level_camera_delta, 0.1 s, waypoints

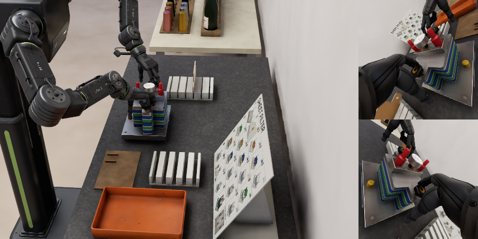R -152 938 1476, 13 99 10, 79 -16 60, 81, tips 13 -11 103, 20 89 104, 5 89 105, -8 34 55, -18 33 50. L -135 937 1670, 11 99 -11, -67 16 72, 81, tips 12 11 103, 20 -89 104, 6 -89 106, -8 -35 55, -18 -33 50. Base. Camera 1882, -1 56 83, 100 1 0

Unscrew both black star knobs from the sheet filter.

R468501505500500500500t500500499i500501500m500500500r500500499l500500499 L501501530500500500500t500500500i500500500m500500500r500500500l500500499 B500500500
